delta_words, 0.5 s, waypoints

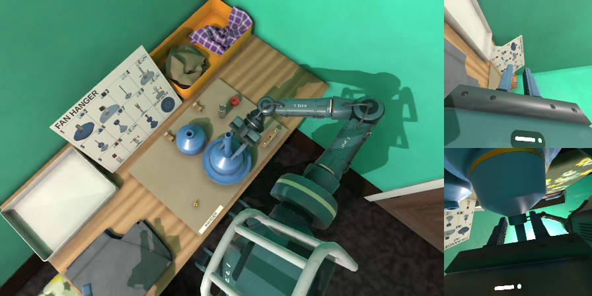R 23 895 268, -64 41 -65, 71 0 -70, 47. L -381 831 -157, -31 -1 95, 36 -93 11, 22. Base. Camera 1059, 0 95 30, 100 0 0

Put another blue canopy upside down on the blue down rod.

R right 54 up 35 away 55 open 12 L right 48 up 10 away 99 tipaway 4 cw 9 tipright 22 open 5
